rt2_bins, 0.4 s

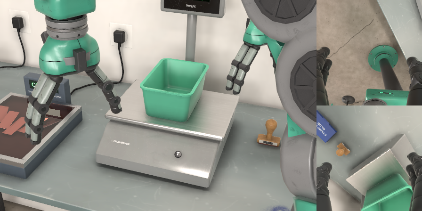R 606 -174 253, 0 0 -100, -3 100 0, 126, tips 0 -75 146, 12 74 147, -12 74 147. L 557 295 322, 0 0 -100, 3 -100 0, 126, tips 0 75 145, 12 -74 147, -12 -74 147. Camera -23 522 696, 72 -48 -50, -55 -83 1

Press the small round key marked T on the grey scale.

0 128 128 128 128 128 128 0 128 128 128 128 128 128 128 128 128 131 121 120 128 128 132 0 128 128 128 128 128 128 128 128 128
